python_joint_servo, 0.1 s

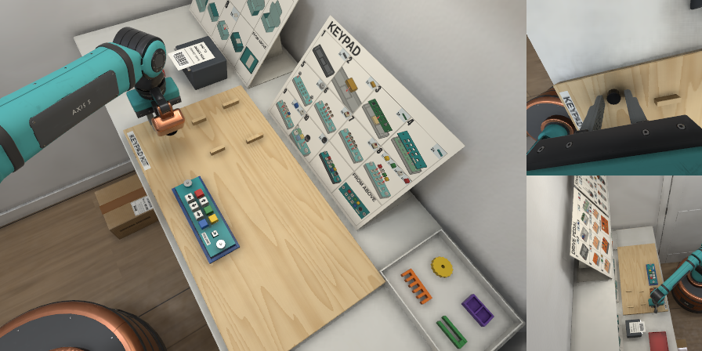R joints -34 12 93 0 75 126, 652 394 40, 0 0 -100, 100 -4 0, 36. Camera 549 -165 721, 31 37 -87, 84 -54 7
arm.servo_j([-0.589, 0.204, 1.624, -0.002, 1.309, 2.196])
arm.gripper.move(0.036)

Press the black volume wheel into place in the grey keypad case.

arm.servo_j([-0.589, 0.204, 1.627, -0.003, 1.306, 2.196])
